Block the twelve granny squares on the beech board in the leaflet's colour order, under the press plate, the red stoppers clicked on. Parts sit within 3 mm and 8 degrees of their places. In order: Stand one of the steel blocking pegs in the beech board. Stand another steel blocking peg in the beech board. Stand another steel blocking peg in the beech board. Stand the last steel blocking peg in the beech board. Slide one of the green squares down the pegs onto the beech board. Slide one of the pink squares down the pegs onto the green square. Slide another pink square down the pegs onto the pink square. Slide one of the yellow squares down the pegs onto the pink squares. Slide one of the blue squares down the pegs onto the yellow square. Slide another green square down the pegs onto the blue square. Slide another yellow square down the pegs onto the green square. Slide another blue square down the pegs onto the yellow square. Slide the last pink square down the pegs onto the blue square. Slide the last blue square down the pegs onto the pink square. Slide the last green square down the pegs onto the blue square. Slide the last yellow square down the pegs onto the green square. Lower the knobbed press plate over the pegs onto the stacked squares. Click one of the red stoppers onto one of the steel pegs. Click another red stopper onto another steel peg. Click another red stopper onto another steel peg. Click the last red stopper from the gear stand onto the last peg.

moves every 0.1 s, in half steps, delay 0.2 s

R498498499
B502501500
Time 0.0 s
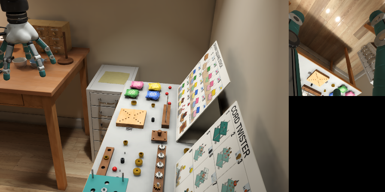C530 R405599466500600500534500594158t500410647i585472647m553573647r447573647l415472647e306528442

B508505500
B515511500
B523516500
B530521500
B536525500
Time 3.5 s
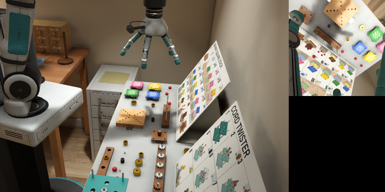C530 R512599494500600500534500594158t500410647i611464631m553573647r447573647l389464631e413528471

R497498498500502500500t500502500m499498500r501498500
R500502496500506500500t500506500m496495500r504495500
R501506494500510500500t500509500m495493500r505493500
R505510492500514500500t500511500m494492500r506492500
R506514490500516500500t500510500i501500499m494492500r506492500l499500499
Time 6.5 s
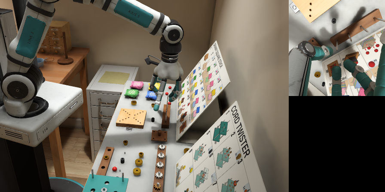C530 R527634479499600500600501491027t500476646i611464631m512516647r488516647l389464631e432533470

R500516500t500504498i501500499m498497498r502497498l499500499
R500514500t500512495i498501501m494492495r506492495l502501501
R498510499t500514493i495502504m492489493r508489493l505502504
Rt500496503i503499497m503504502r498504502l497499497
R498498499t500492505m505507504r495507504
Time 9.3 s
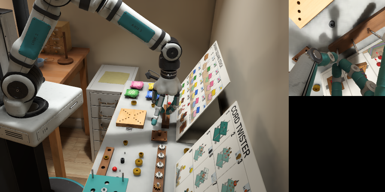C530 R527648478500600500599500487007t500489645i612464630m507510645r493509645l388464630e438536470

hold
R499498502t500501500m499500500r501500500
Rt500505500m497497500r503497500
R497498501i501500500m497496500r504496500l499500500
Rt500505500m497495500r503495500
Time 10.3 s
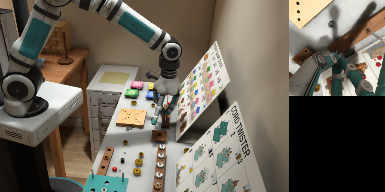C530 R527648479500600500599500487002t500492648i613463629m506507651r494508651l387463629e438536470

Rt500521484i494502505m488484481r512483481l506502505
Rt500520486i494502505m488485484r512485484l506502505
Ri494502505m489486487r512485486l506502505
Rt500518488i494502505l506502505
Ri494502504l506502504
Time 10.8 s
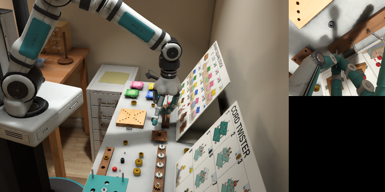C530 R527648478500600500599500487000t500494645i605466636m505505646r494506647l395466636e438536470

Rt500517488i494502504l506502504
Ri493502504l507502504
Ri493502504l507502504
Ri493502504r513484486l507502504
hold
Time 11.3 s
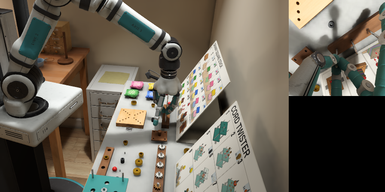C530 R527648478500600500599500487000t500494645i597469641m505505646r494506647l403469641e438536470

Ri496501502l504501502
R498494499
R498490499
R498486499
R497484501
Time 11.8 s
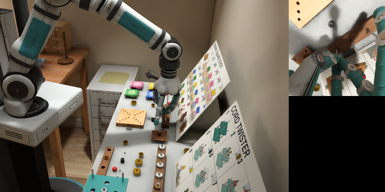C530 R527647478500600500599500487000t500494645i590470645m505505646r495506647l410470645e437536470

R497480501
R498478499
R497478498
R497478498
R495478497
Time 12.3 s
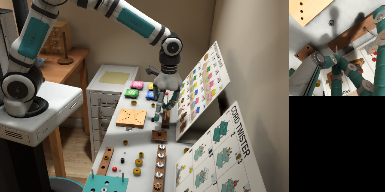C530 R527643479500600500599500487000t500494645i590470645m505505646r495506647l410470645e435535470

R491478499
R476482501t500516489i499501500m488486488r513483485l501501500
R460488503
R448494503
R440498505
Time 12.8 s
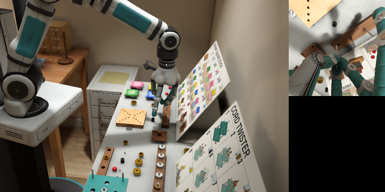C530 R522638479500600500599500487000t500494645i589471645m505505646r495506647l411471645e430532470

R435500506
R435500506
R433498505
R433498505
R435498506
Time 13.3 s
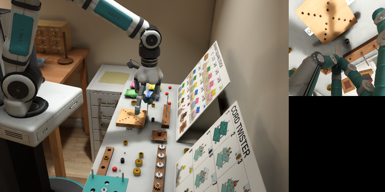C530 R507638481501600500599500487000t500494645i589471645m505505646r495506647l411471645e419529469

R437498506
R441500503
R446502504
R463508503
R480516502
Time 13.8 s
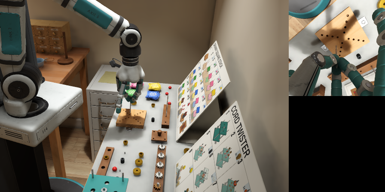C530 R489639483501600500599499487000t500494645i589471645m505505646r495506647l411471645e401526467

R493514500
R497506498
Rm487487487r513482484
hold
hold
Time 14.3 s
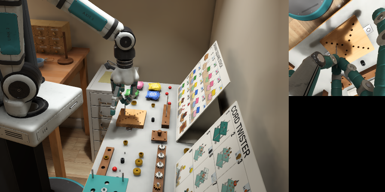C530 R487641483500600500599500487000t500494645i589471645m505505646r495506647l411471645e400526467

R503502499
R504506500
R503508499
R501506498
R498506499
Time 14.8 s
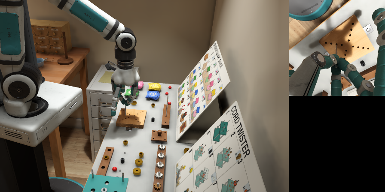C530 R488643483500600500599500487000t500494645i589471645m504506646r494506647l411471645e402527468

R498506499
R499506497t499516490m488487488r515483484
hold
R497502498
R498502499
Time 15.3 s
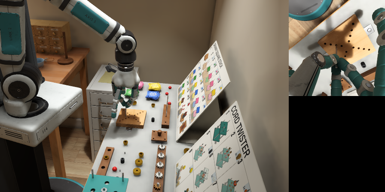C530 R488644483500600500599500487000t500494645i589471645m504505646r494506647l411471645e403527468

hold
R498500499
R498500499
hold
R499500497
R499502497t499516489m489487488r514482483
R498502499
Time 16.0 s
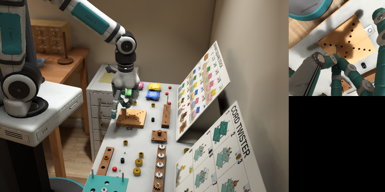C530 R488645483500600500599500487000t500494646i589471645m504505646r495506647l411471645e403527468

hold
R498502499
Rt499516489
R498502499t499516489m488487489
R498502499t499516489
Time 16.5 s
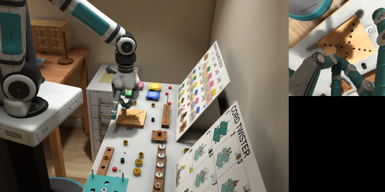C530 R488646483500600500599500487000t500494646i589471645m504505646r494506646l411471645e404527468

R497502498t499516489
R498498499t499516489
Rt499516489
Rt499516489r515482484
Rt498516489
Rt498516489
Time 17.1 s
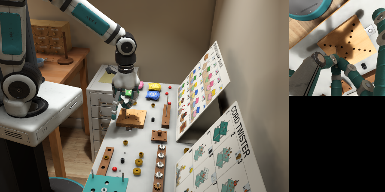C530 R488646483500600500599500487000t500494645i589471645m504505646r494506646l411471645e404527468

Rt498516489
Rt498516489
Rt498516489r515482483
R498496499t498516489
R497496498t498516489
R498496496t498516489
R498498496t498516489
Rt498516489
R498500499t498516489
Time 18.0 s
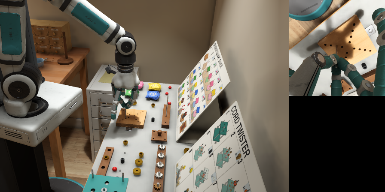C530 R487645483500600500599500487000t500494645i589471645m504505646r494506646l411471645e404527468

R498502499t498516489
Rt498516489
Rt498516489
R498500499t498516489
R498502499t498516489
Rt498516489
Rt498516489
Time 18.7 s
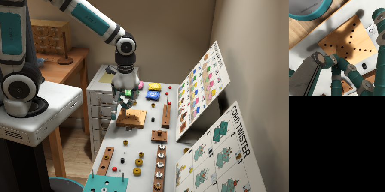C530 R487646483500600500599500487000t500494645i589471645m504505646r494506646l411471645e404527468

R498500499t498516489
R498502499t498516489
R498502499t498516489
R498502499t498516489
Rt498516489
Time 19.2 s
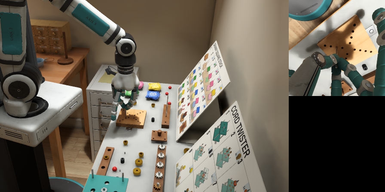C530 R487647483500600500599500487000t500494645i589471645m504505646r494506646l411471645e404527468

Rt498516489
Rt498516489
Rt498516489
Rt498516489
R498500499t498516489
R496500500t498516489m489488489
R496502500t498516489
R498502499t498516489
R499502497t498516489
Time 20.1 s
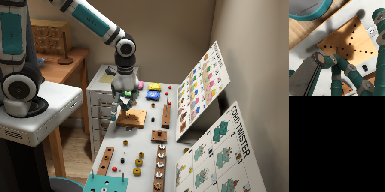C530 R487648483500600500599500487000t500494645i589471645m504505646r494506646l411471645e405527468

Rt497516489
R498502499t497516489
R498502499t497516489
Rt497516489
R499500497t497516489
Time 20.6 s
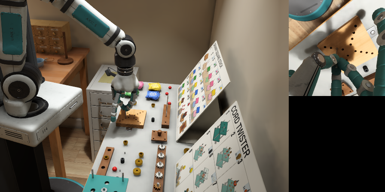C530 R487648483500600500599500487000t500494645i589471645m504505646r494506646l411471645e405527468

R498502499t497516489
Rt497516489
R498502499t497516489
Rt497516489r516482482
Rt497516489
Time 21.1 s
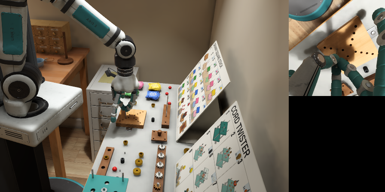C530 R487649483500600500599500487000t500494645i589471645m504505646r494506646l411471645e406527468

R498502499t497516489
Rt497516489
R498502499t497516489
Rt497516489
R497504498t497516489
Rt497516489
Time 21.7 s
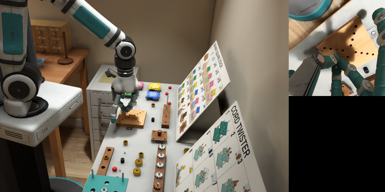C530 R487650483500600500599500487000t500494646i589471645m504505646r495506646l411471645e406527468

R498506499t497516489r515482483
Rt497516489m490488490
Rt497516489
R497504498t497517488m490489490
Rt497517488
Rt497517488
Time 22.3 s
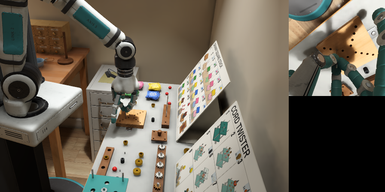C530 R487650483500600500599500487000t500493646i589471645m505505646r495505646l411471645e406527468

Rt497517489
R498506499t497517489m490489491
R498508499t497517489
R497510498t497517488
R497510498t497517488m490490491
Rt497517488
Rt497517488
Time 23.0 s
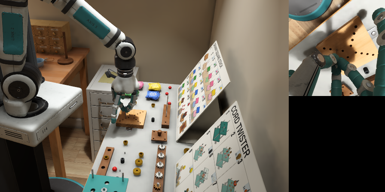C530 R487650483501600500599500487000t500493646i589471645m505504645r495505645l411471645e406527468

R497510498t497517488
Rt497517488
Rt497517488
Rt497518488r514483484
Rt497518488
Rt497518488m490491492
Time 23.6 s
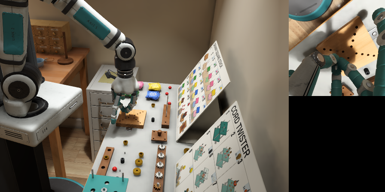C530 R487651483500600500599500487000t500493646i589471645m505504645r495505645l411471645e407527469

R499504497t497518488
R499500497t497518488
R498498499t497518488
R498496499t498518488
R498496499t498518488
R498496499t498518487
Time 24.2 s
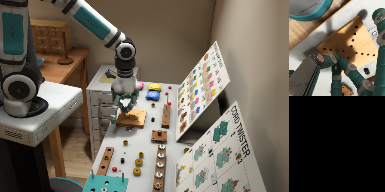C530 R487651483500600500599500487000t500493646i589471645m505504645r496505645l411471645e407527468

R498496499t498518487
Rt498518488r513483485
Rt498518488
Rt498518488
Rt498518487
Rt498518487
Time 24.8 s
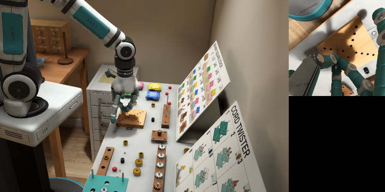C530 R487650483500600500599500487000t500493646i589471645m505504646r495505645l411471645e406527468

Rt498518487
Rt498518487
Rt498519487m489490491r513482484
Rt498526479m485485485r517477477
R500502500t498527478m484484484r517476476
R500504500t498527478
R498504499t498526478r518476476
R499504497t498526478
R499506497t498526479
R498508499t498526479
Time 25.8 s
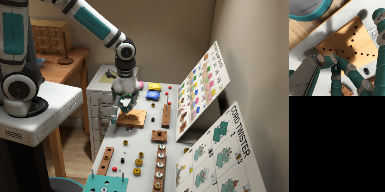C530 R487651483500600500599500487000t500494645i589471645m505504645r495505645l411471645e407527469

R498508499t498526479
R498510499t498526479
R498512499t498526479
Rt498526479m485485485
R497512498t498526479
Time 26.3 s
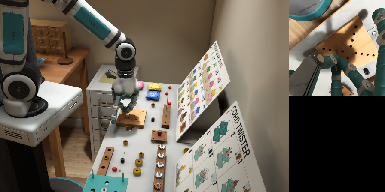C530 R488651483500600500599500487000t500494645i589471645m505504645r495505645l411471645e407527469

Rt498526479
Rt498526479
Rt498526479
Rt498526479
Rt498526479m484485485
R497510498t498526479
R497506498t498526479
R497502498t498526479
R497500498t498526479r519476475
R499498497t498526479
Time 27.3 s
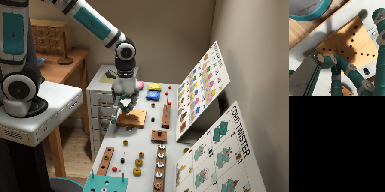C530 R487651483500600500599500487000t500494645i589471645m505504645r495505646l411471645e407527469

R499496497t498526479
R498496499t498526479
Rt498526479
Rt498526479
Rt498526479
Rt498526479
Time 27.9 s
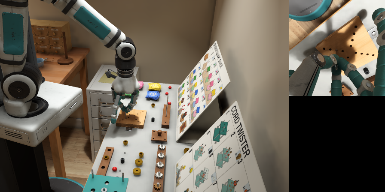C530 R487650483500600500599500487000t500494645i589471645m505504646r495505646l411471645e407527468

Rt498526479
Rt498526479
Rt498526479
Rt498526479
R498498499t498526479
R498496499t498526479
Rt498526479
R499496497t498526479
Rt498526479
Rt498526479
Rt498526479
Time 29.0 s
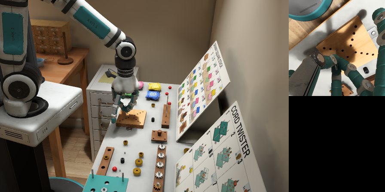C530 R487650483500600500599500487000t500494645i589471645m504505646r495505646l411471645e406527468

Rt498526479
Rt498526479r519475474
Rt498526479m483485484
Rt498526479
R498500499t498526479
R498502499t498526479
R498502499t498526479
R498502499t498523482m486486487r518477478
R498502499t499511493m493494495r509489492
Rt500499500m499500500r500499500
Rm500501500r500500499
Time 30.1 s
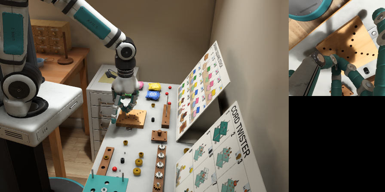C530 R487651483500600500599500487000t500494645i589471645m505505646r495505646l411471645e407527469

Rr500500499
Rt500500499m500501499r500501499
Rt500499499i502499499m501502499r499501499l498499499
Rt500494500i506498497m504506500r497505500l494498497
Rt500488500i514495492m507511500r494509500l486495492
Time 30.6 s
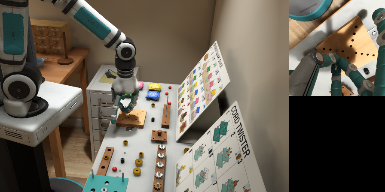C530 R487651483500600500599500487002t500491645i589471645m506506646r493507646l411471645e407527469

Rt500490501i516495490m505508501r495508501l484495490
Rt500494501i515495490r497505501l485495490
Ri511496492l489496492
Ri507497494l493497494
Ri504499496l496499496
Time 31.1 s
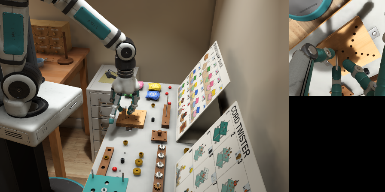C530 R487651483500600500599500487022t500480646i607466634m511515646r488515646l393466634e407527469

hold
Ri504499496l496499496
Ri504499496l496499496
Ri504498496l496498496
R498488499i504499496l496499496
R498476499
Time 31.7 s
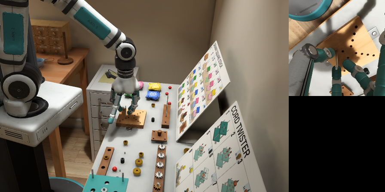C530 R487651483500600500599500487023t500480646i610465632m511515646r488516647l390465632e407527469

R499462497i504499496l496499496
R501454498i502499498
R513454498
R529460502i503499497
R551472506
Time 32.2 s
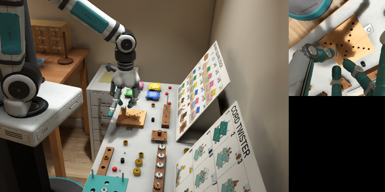C530 R489641483500600500599500487023t500480646i611464631m511515646r488516647l389464631e402527468

R565486510
R570496508
R572500509
R572500509
R570498508
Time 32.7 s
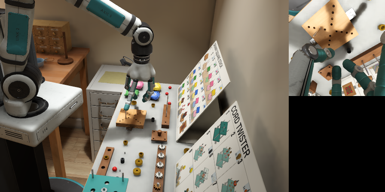C530 R504637485500600500599500487023t500480646i611464631m511515646r488516647l389464631e413528469

R567498506
R562498506
R555504506
R546514505
R528522504
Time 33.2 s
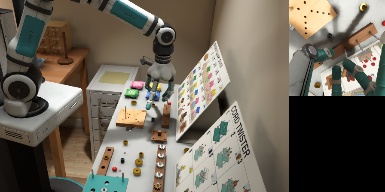C530 R524638488500600500599500487023t500480646i611464631m511515646r488516647l389464631e432534472

R511526502
R500524500
R497520498
R497518498
R498516499
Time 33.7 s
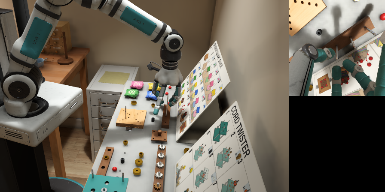C530 R528645488500600500599500487023t500480646i611464631m511515646r488516647l389464631e438536473

R498512499
R498508499
R497506498
hold
R498500499
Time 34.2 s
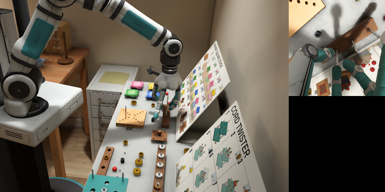C530 R528648488500600500599500487023t500480646i611464631m511515646r488516647l389464631e439537474

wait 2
Ri502499498r501500500l498499498
R497498501t500504500m498497500r503497500
Rm497497500r503496500
Rt500504500m497497500r503496500
Rt500504500m497496500r503495500
Rt500504500m497496500r503495500
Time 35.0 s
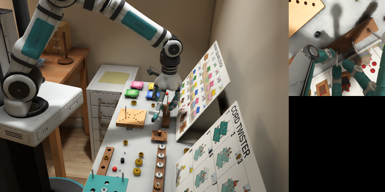C530 R528649488500600500599500487018t500483646i613463630m510514646r490514647l388464630e440537474

Rt500504500m497496500r503495499
Rt500505500m497496500r504495499
Rt500505500m497496500r505495501
Rt500505500m496495501r505495502
Rt500505500m495494501
